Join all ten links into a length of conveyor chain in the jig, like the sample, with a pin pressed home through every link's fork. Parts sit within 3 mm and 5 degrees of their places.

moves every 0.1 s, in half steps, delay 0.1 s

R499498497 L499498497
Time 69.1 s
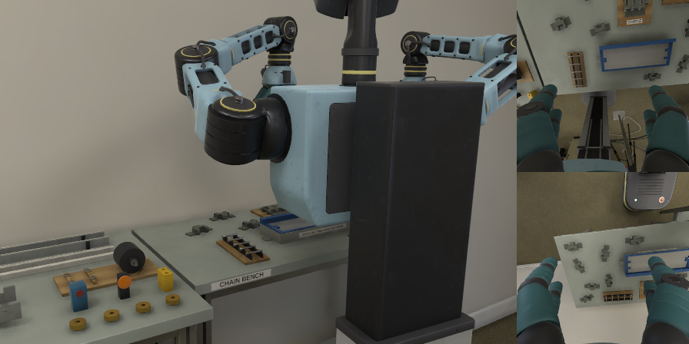C513 R607547599500600500410500456112t519434631i519566631m481566631r481434631e650502536 L513540574500600500590500544112t519566631i519434631m481434631r481566631e467510517

B502497501
B507488504
L499500497 B514476507
B521465511
B527456513
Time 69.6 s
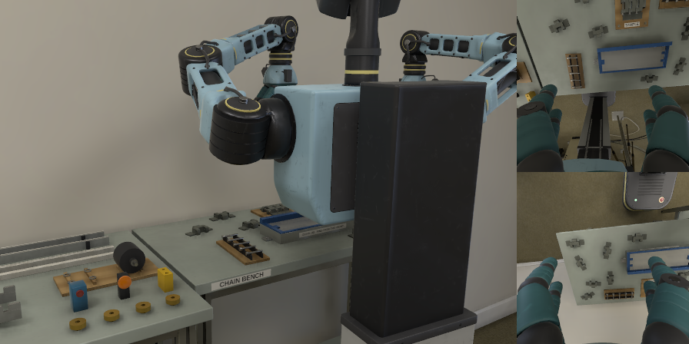C513 R609547604500600500411500455112t519434631i519566631m481566631r481434631e652502541 L514540578500600501589500545112t519566631i519434631m481434631r481566631e470510520

B531449515
B533446516
B533446517
R498496492 B532448516
B529453515
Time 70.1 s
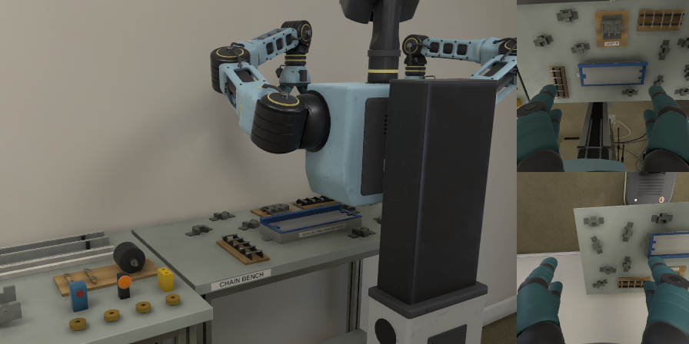C513 R618548632500600499413499451112t519434631i519566631m481566631r481434631e664502572 L525540601500600500587501549112t519566631i519434631m481434631r481566631e483510541

B524461512
B517472509
B509484505
hold
hold
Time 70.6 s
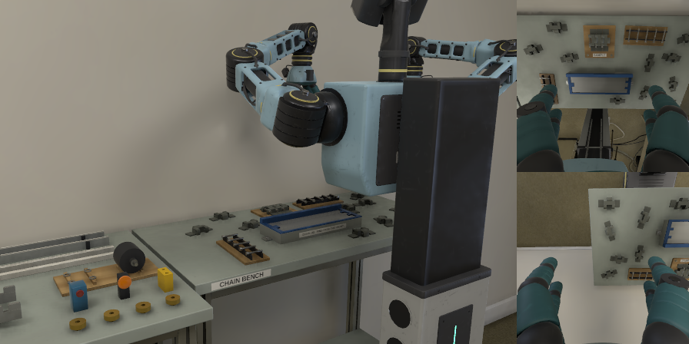C513 R622548653500600499415499447112t519434631i519566631m481566631r481434631e671502593 L531540618499600500585501553112t519566631i519434631m481434631r481566631e490510556

hold
hold
hold
hold
hold
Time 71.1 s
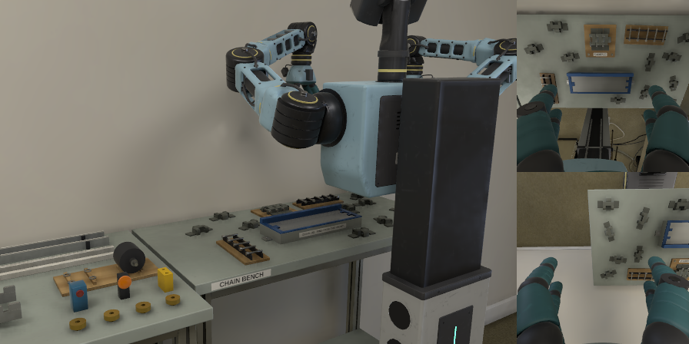C513 R622548652500600499415499447112t519434631i519566631m481566631r481434631e671502594 L530540618500600500585500553112t519566631i519434631m481434631r481566631e491510556

hold
hold
hold
hold
hold
